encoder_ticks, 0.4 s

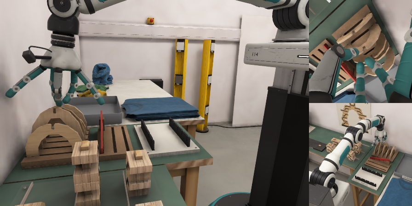R joints 7 71 40 0 61 90, 827 -98 170, 13 -2 -99, -13 -99 0, 20, tips 0 -18 146, 113 -36 129, 10 14 146, -11 14 147, -112 -36 129. Torso joints 743. Base. Camera 781 525 320, -35 -90 -26, -93 36 2
2131,2853,2506,2047,2745,3074,20,0,-18,146,113,-36,129,10,14,146,-11,14,147,-112,-36,129,743,0,0,2048

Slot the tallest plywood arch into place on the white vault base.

2132,2853,2512,2047,2736,3071,20,0,-18,146,112,-36,130,10,14,146,-11,14,147,-113,-36,129,743,0,0,2048
